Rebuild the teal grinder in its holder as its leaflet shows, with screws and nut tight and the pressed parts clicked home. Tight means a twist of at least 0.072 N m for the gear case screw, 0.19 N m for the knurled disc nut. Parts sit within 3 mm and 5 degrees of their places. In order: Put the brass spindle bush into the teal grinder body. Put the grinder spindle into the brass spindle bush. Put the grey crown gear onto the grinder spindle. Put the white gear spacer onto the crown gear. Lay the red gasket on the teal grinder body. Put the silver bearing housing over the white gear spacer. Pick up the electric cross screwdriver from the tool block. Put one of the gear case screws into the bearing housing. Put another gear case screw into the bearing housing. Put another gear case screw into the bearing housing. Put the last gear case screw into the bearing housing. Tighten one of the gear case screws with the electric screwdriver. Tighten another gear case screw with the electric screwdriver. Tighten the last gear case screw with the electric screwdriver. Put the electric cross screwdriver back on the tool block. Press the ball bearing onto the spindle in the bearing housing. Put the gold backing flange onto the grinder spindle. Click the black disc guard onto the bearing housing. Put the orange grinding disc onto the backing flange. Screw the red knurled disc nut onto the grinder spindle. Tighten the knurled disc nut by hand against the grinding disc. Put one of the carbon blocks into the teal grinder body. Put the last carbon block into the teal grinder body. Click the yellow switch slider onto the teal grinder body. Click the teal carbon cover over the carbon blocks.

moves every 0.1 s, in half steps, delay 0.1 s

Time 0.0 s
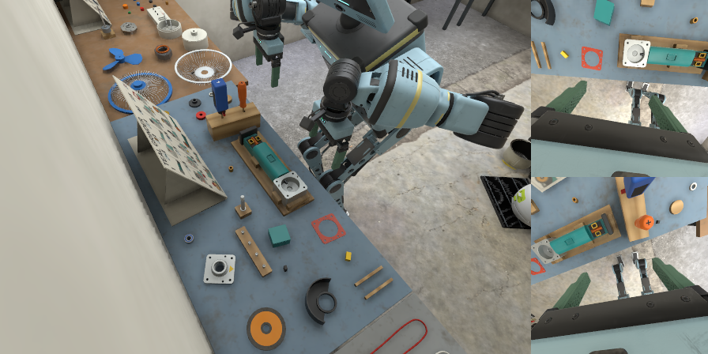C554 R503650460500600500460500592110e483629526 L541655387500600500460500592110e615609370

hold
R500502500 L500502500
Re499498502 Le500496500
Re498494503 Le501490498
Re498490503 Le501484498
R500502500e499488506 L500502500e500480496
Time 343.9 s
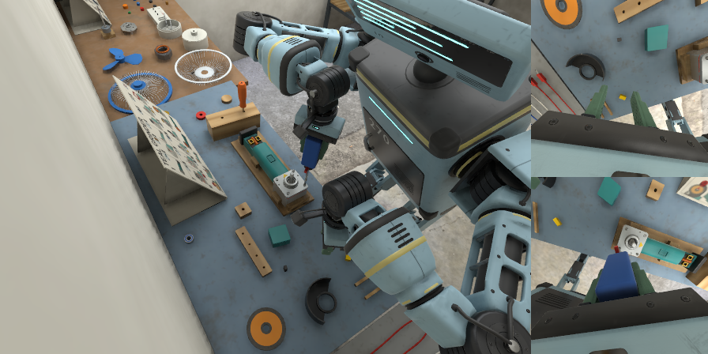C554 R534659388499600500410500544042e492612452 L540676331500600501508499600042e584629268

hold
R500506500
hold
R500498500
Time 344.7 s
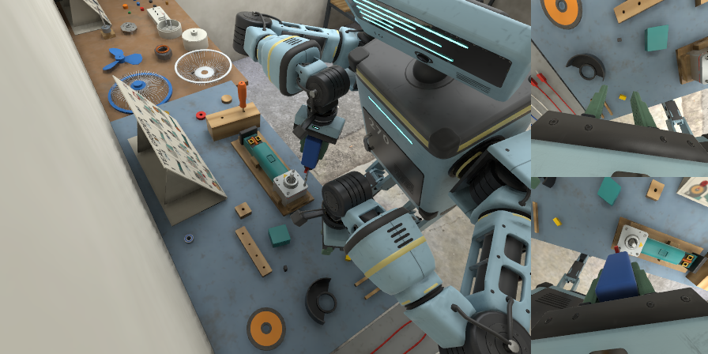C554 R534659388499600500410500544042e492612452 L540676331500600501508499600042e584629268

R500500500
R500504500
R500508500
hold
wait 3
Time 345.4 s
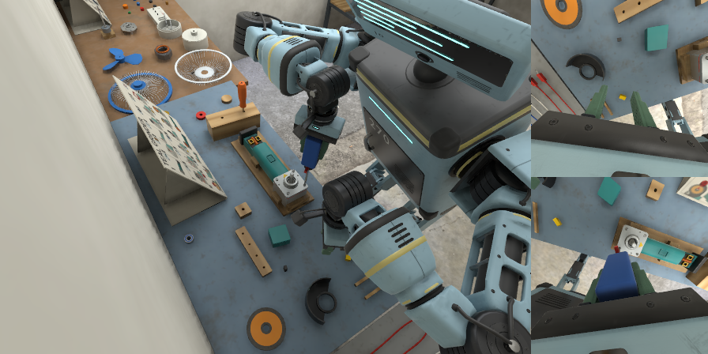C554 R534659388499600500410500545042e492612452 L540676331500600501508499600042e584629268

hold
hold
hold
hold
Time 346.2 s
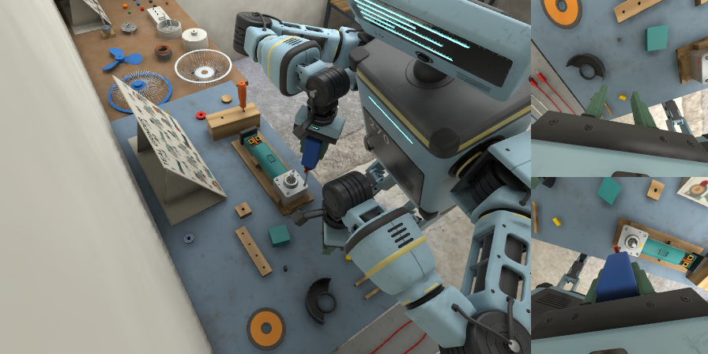C554 R534659388499600500410500545042e492612452 L540676331500600501508499600042e584629268

hold
hold
R500508500
hold
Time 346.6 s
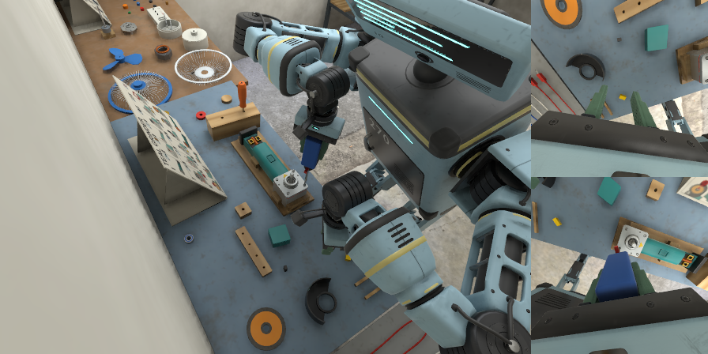C554 R534659388499600500410500545042e492612452 L540676331500600501508499600042e584629268

hold
hold
hold
R500508500
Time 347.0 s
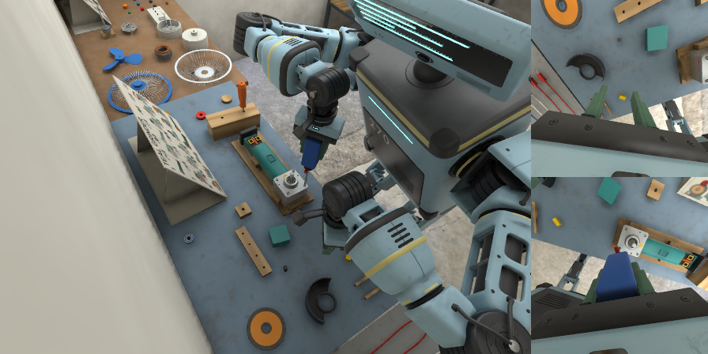C554 R534659388499600500410500544042e492612452 L540676331500600501508499600042e584629268

hold
R499508502
hold
hold
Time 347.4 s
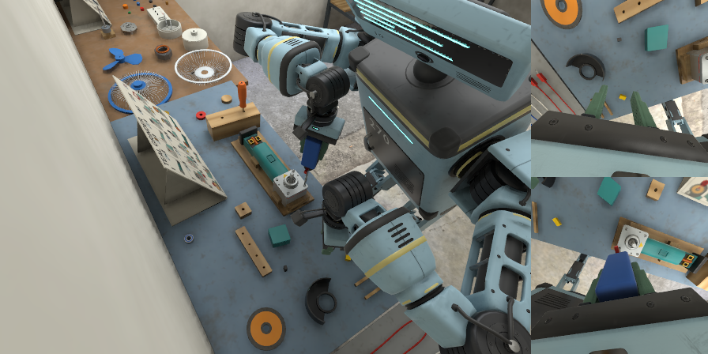C554 R534659388499600500410500544042e492613452 L540676331500600501508499600042e584629268

R500508500
hold
hold
hold
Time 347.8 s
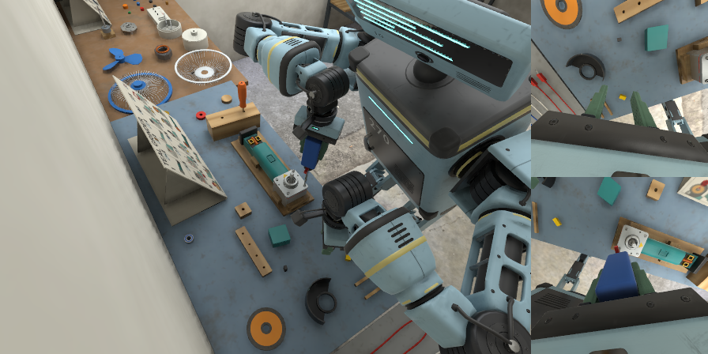C554 R534660388499600499410500544042e492613452 L540676331500600501508499600042e584629268

hold
R499508502
hold
R500508500
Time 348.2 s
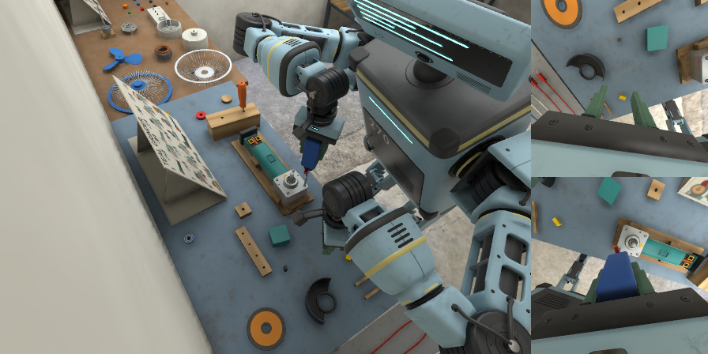C554 R534660388499600499410500544042e492613452 L540676331500600501508499600042e584629268

hold
hold
hold
R499510502
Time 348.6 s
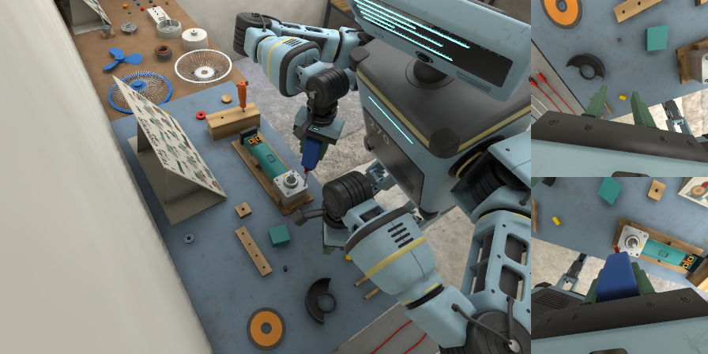C554 R534660388499600499410500543042e492613452 L540676331500600501508499600042e584629268

R499508502
hold
hold
hold
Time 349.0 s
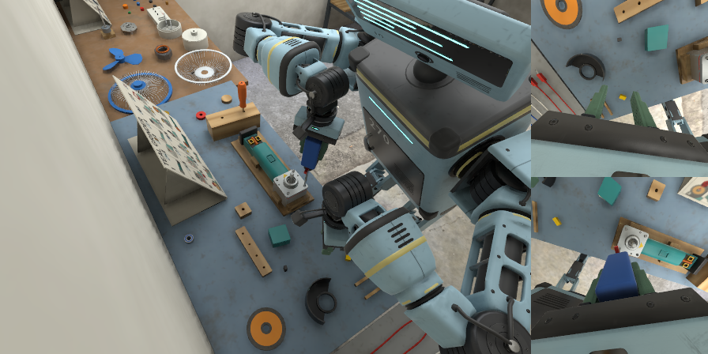C554 R534660388499600499410500543042e492613452 L540676331500600501508499600042e584629268

hold
R500504500
R500506500
hold
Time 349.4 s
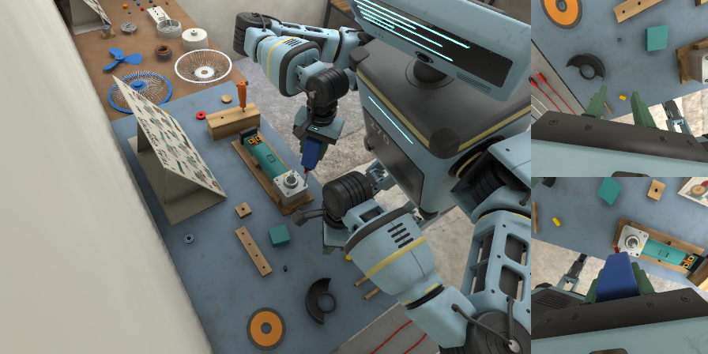C554 R534660388499600499410500544042e492613452 L540676331500600501508499600042e584629268

hold
hold
hold
hold
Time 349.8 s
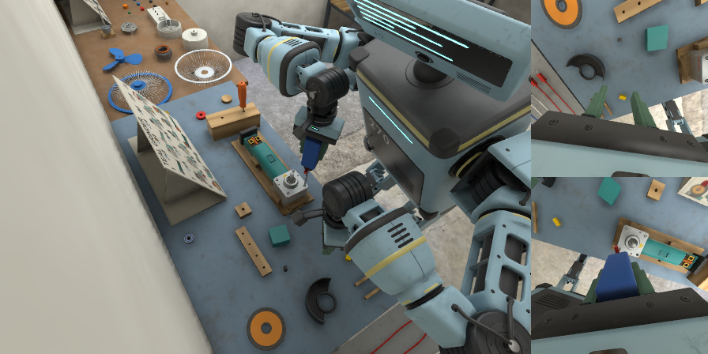C554 R534660388499600499410500544042e492613452 L540676331500600501508499600042e584629268

R501506503
hold
hold
R500506500
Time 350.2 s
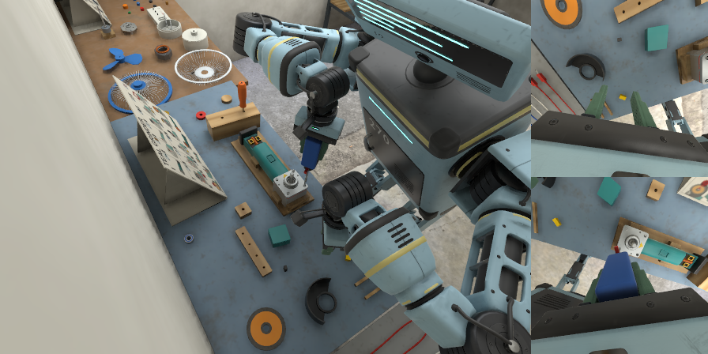C554 R534660388499600499410500544042e492613452 L540676331500600501508499600042e584629268

hold
hold
R499506502
hold
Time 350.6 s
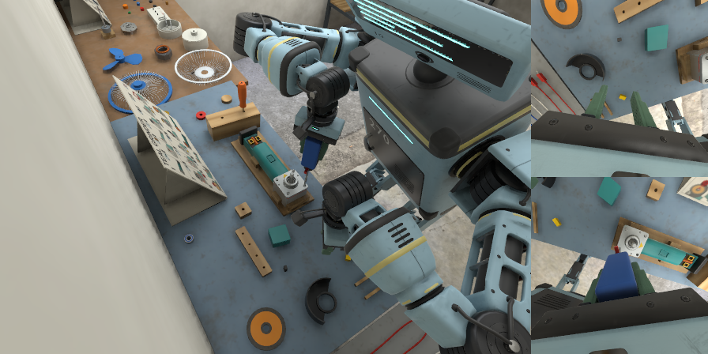C554 R534660388499600499410500544042e492613452 L540676331500600501508499600042e584629268

R501506503
hold
R500506500
hold
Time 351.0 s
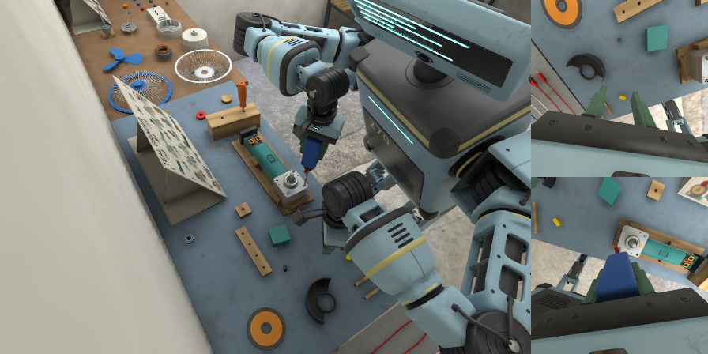C554 R534660388499600499410500544042e492613452 L540676331500600501508499600042e584628268

hold
hold
hold
hold
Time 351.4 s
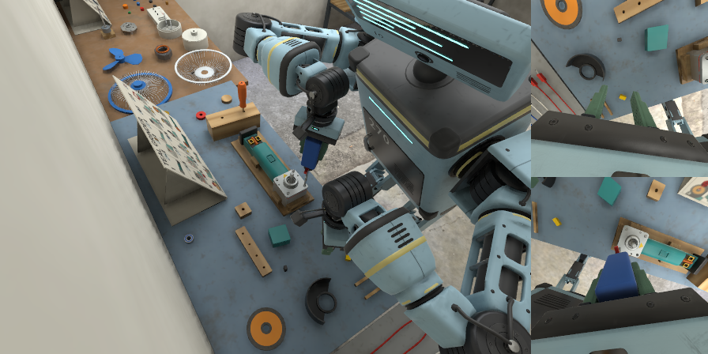C554 R534660388499600499410500544042e492613452 L540676331500600501508499600042e584629268

hold
R501506503
hold
R502506501
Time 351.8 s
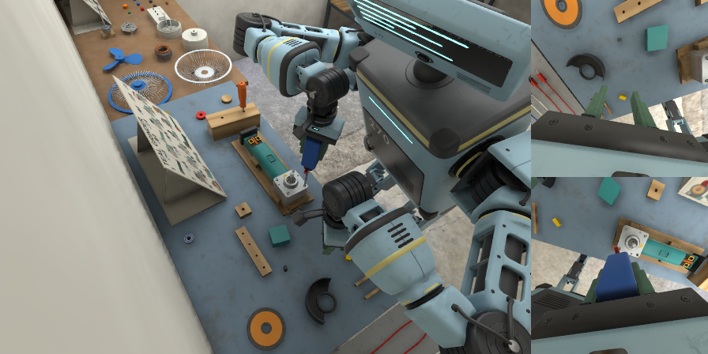C554 R534660388499600499410500544042e492613452 L540676331500600501508499600042e584629268

R500506500
hold
R501506503
hold
